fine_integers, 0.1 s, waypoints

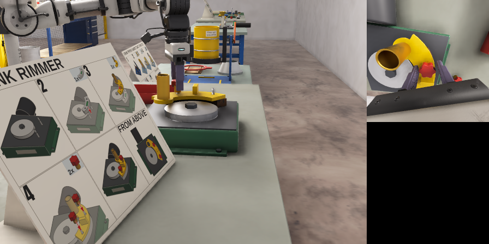R 768 -130 118, 1 0 -100, -36 93 0, 46. Base. Camera 929 -1251 369, -12 94 -31, 99 13 -1
76777,-13034,11790,-5695,30824,-48,4582,0,0,0

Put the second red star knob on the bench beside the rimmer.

76819,-12961,11737,6131,30750,-30,4582,-32,32,-7
